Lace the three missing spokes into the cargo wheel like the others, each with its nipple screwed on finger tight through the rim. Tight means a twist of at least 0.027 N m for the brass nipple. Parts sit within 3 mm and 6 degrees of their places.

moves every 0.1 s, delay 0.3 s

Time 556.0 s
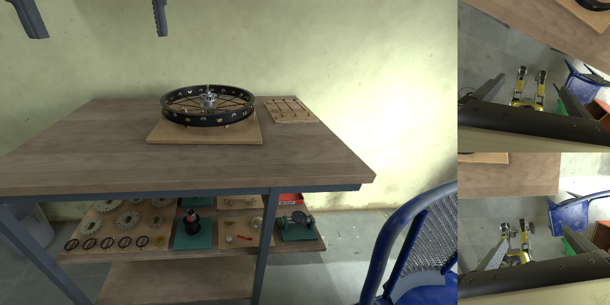C535 R556496321500600500597500523110e589475266 L468506312500600500597500523110e424484265 E486534

hold
R500498500 L500499500
R500495500e500495500 L500495500e500495500
R500489500e501489500 L500489500e500488500
R500484500e501483500 L500483500e499483500
R500480500e500480500 L500480500e500480500
R500476500e498478500 L500476500e502478500
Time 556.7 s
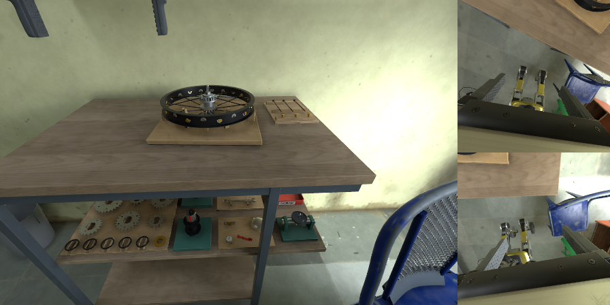C535 R556496321500600500597500523110e589475266 L468506312500600500597500523110e424484265 E486534

R500474500e497478500 L500474500e503478500
R500477500e499479500 L500477500e502479500
R500480500e500480500 L500480500e500480500
R500480500e500480500 L500480500e500480500
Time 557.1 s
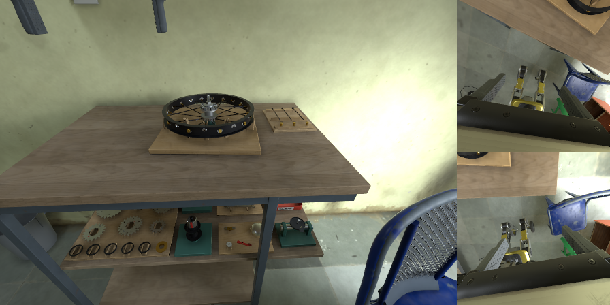C535 R556495321500600500597500523110e589475266 L468505312500600500597500523110e425484265 E486534

R500479500e499479500 L500479500e500479500
R500480500e501480500 L500480500e500479500
R500480500e501480500 L500480500e500480500
R500479500e499479500 L500479500e500479500
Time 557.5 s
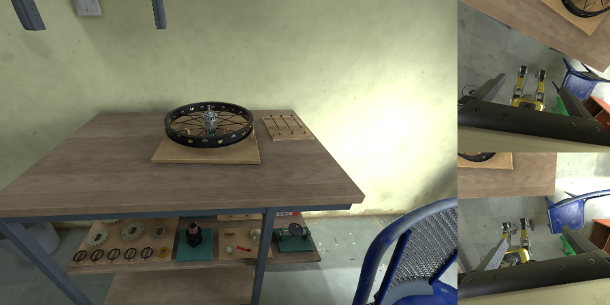C535 R556494321500600500597500523110e588476266 L468504312500600500597500523110e425485265 E486534

R500480500e500479500 L500480500e499480500
R500480500e501480500 L500480500e499480500
R500480500e501480500 L500480500e500480500
R500480500e500480500 L500480500e500480500
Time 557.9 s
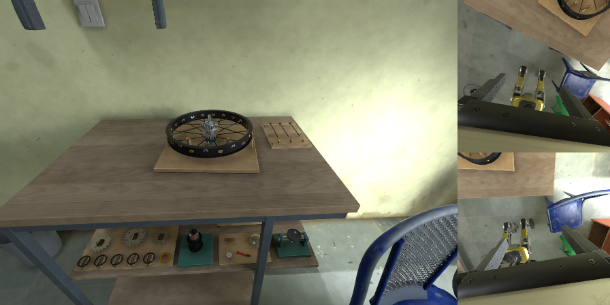C535 R556494321500600500597500523110e588476266 L468504312500600500597500523110e425485265 E486534

R500480500e500480500 L500480500e501480500
R500481500e500480500 L500481500e500480500
R500480500e500480500 L500480500e500480500
R500480500e500480500 L500480500e500480500
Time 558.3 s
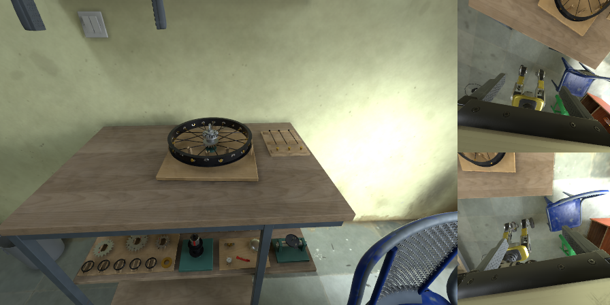C535 R556494321500600500597500523110e588476266 L468504312500600500597500523110e425485265 E486534

R500480500e500480500 L500480500e500480500
R500484500e502481500 L500484500e498481500
R500489500e504484499 L500489500e496484500
R500494500e503491499 L500494500e497491501
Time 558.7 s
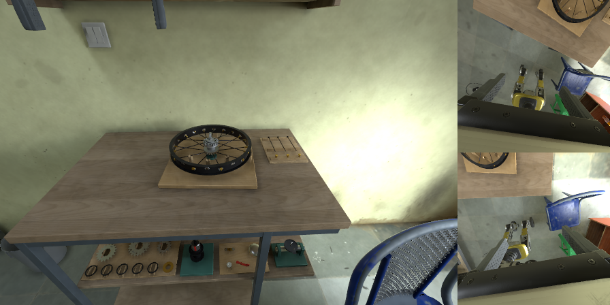C535 R556494321500600500597500523110e588476266 L468504312500600500597500523110e425485265 E486534

hold
hold
hold
hold
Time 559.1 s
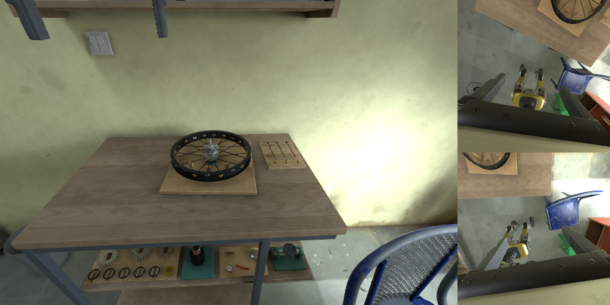C535 R556496321500600500597500523110e589475266 L468506312500600500597500523110e424484265 E486534

hold
B502500496
B507500485
B514500470
R501501502 L501501502 B522499456
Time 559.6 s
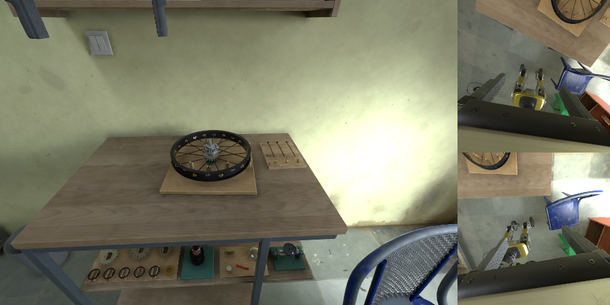C535 R556496321500600500597500523110e589475266 L468506312500600500597500523110e424484265 E486534

R502501502 B527498444
B531498436
L501500501 B534498430
B535498428
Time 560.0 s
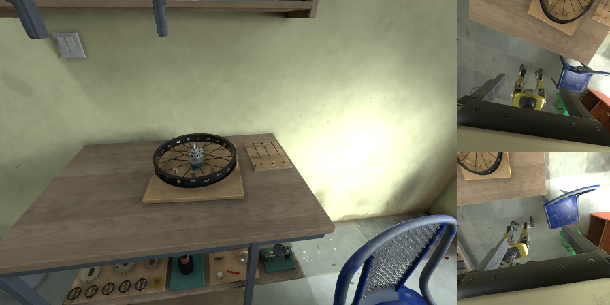C535 R556496321500600500597500523110e589475266 L468506312500600500597500523110e424484265 E486534

R500500500 B534498429
L501500500 B531498434
B527498442
B522499452
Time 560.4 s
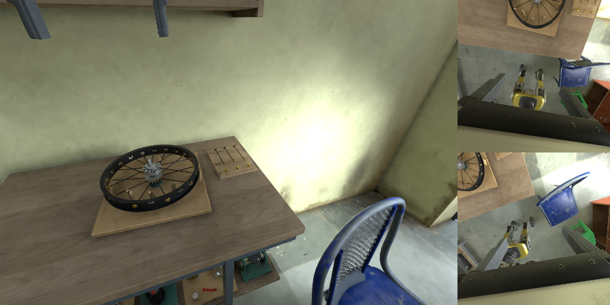C535 R556496321500600500597500523110e589475266 L468506312500600500597500523110e424484261 E486534

B517499465
R499499499 L499499499 B510500480
R499499500 L499499499 B503500495
R498499499 L499499498 B499500508
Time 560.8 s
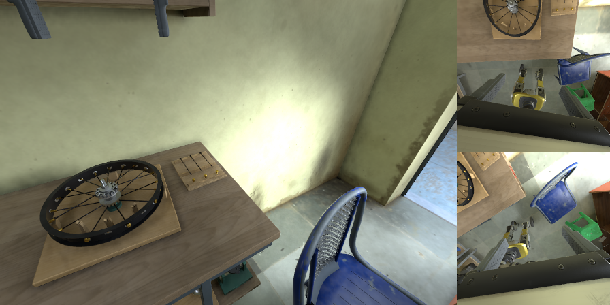C535 R556496320500600500597500523110e589475265 L469506312500600500597500523110e424484265 E486534

B499500519
B500500529
L498501501 B501500539
R499500501 B501500549
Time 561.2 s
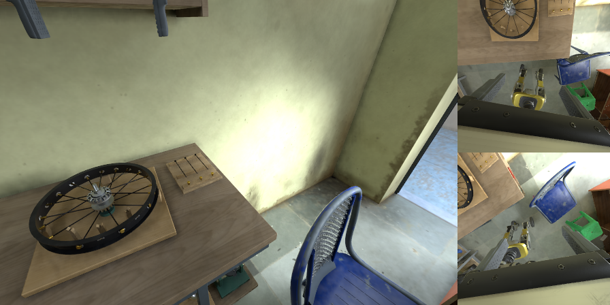C535 R556496321500600500597500523110e589475266 L468506312500600500597500523110e424484265 E486534

B500500557
R499500500 B500500564
B500500569
B500500574
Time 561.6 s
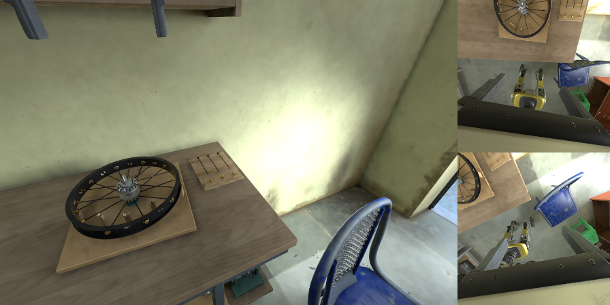C535 R556496321500600500597500523110e590475264 L468506312500600500597500523110e425484267 E486534

R499500500 B500500577
L499499499 B500500579
B500500579
B500500578
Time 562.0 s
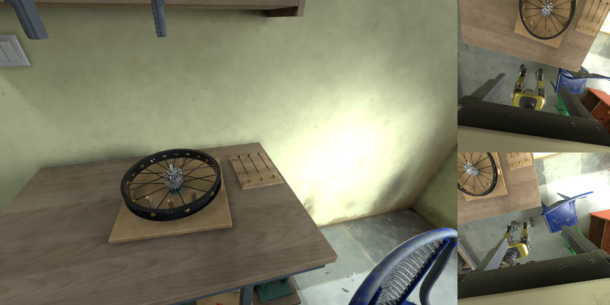C535 R556496321500600500597500523110e589475266 L468506312500600500597500523110e424484265 E486534

B500500574
B500500569
B500500564
R501500500 L501500500 B500500557
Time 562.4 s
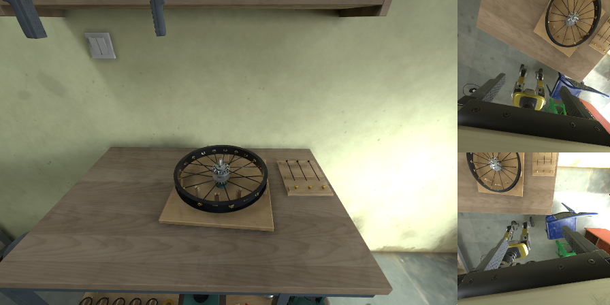C535 R556496321500600500597500523110e590475264 L468506312500600500597500523110e425484267 E486534

B500500549
B500500539
B500500529
R501500500 L501500500 B500500518
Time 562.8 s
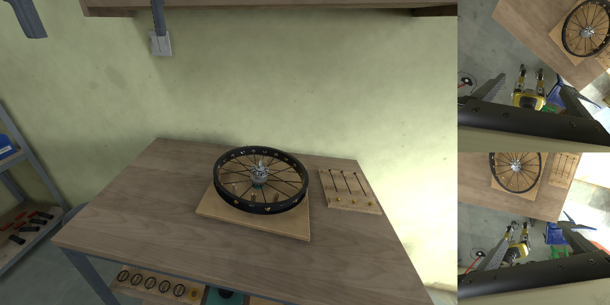C535 R556496321500600500597500523110e590475264 L468506312500600500597500523110e425484266 E486534

B500500508
R502500499
L501500500
hold
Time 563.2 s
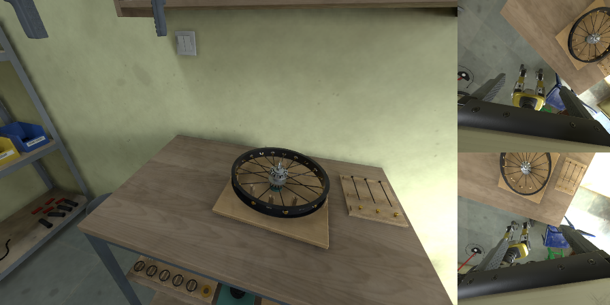C535 R556496321500600500597500523110e589475266 L468506312500600500597500523110e424484265 E486534

hold
hold
E493502
E470506
E440513
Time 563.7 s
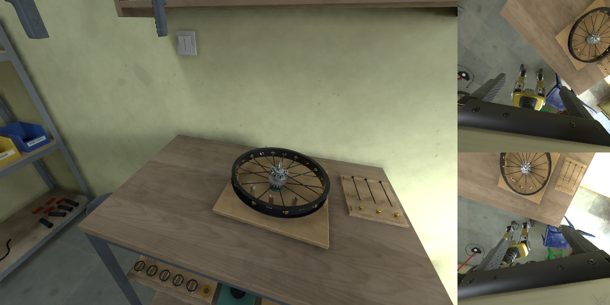C535 R556496321500600500597500523110e589475266 L468506312500600500597500523110e424484265 E486534

E416518
E412519
E431515
hold
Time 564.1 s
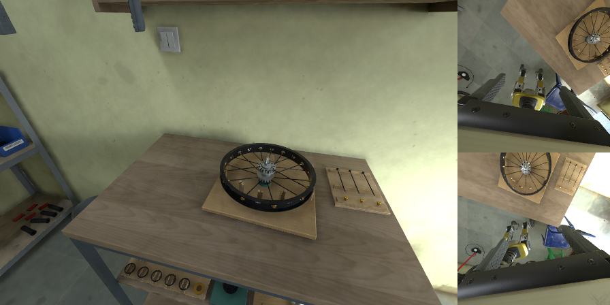C536 R546495326500600500594500533110e585475275 L460505308500600500594500533110e421484257 E480535

hold
hold
hold
hold
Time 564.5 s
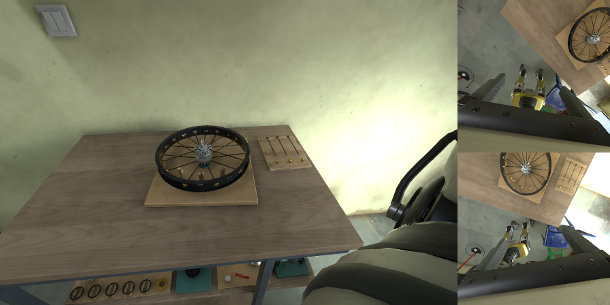C540 R513494336500600500579500561110e566473299 L436504292500600500579500561110e415482231 E462539

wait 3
R500500501500501501500
R501501503500504504500
R502501506500506507500
R502501508500509509500e512503497
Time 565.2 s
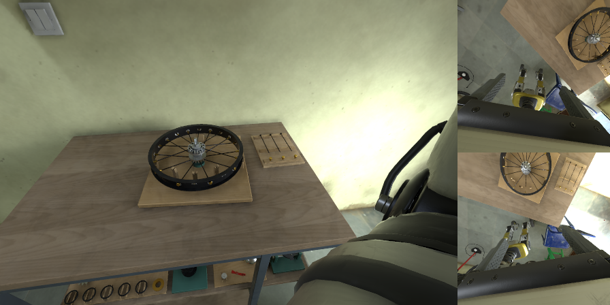C540 R511494336500600500578500563110e564473301 L435504291500600500578500562110e415482230 E461539

R502501510499511512500e515503494
R502501511499513515500e519506495
R503501514498516517500e522509496
R504500517496519520500e524511496
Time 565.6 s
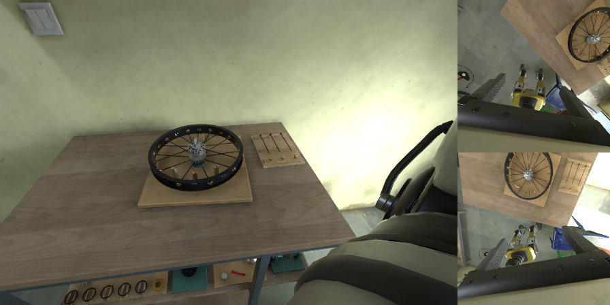C540 R512494339489599500584509554110e568474300 L435504290500600500578500562110e415482230 E461539

R504499520495521523500e526514496
R504498522493522526500e528517496
R505497525491524528500e529520496
R506496528488525530500e529523497
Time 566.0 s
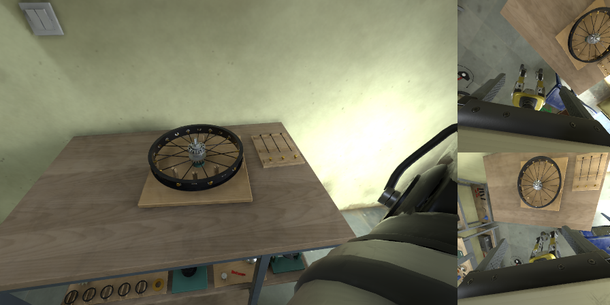C540 R513494346462592503588536530110e577478298 L435504291500600500578500562110e415482230 E461539

R507495531485525533500e528526498
R508494534482525535500e526529500
R510495536479525536500e524532502
R511497538477524537500e522534503
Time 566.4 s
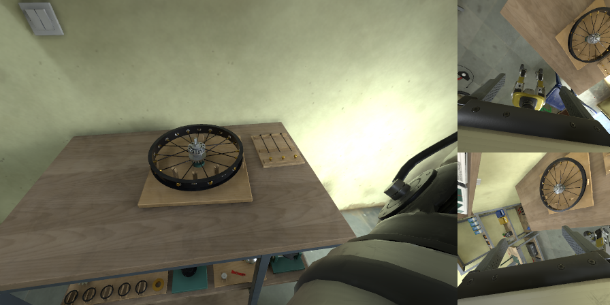C540 R516493357428569511568573492110e589486297 L435504290500600500578500562110e415482230 E461539

R513500541476522537500e518534504
R517504543476520535500e514533506
R520509545478519533500e510531506
R523514546480519530500e507528506
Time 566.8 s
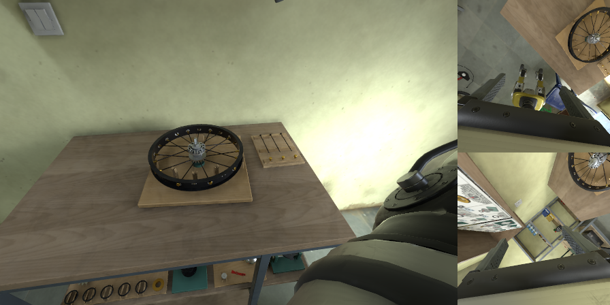C540 R520491371409533524519587454110e599500297 L435504290500600500578500562110e415482230 E461539

R526522547483519526500e505526506
R530529547485520522500
R536543553482523517500
R547566568476526514500
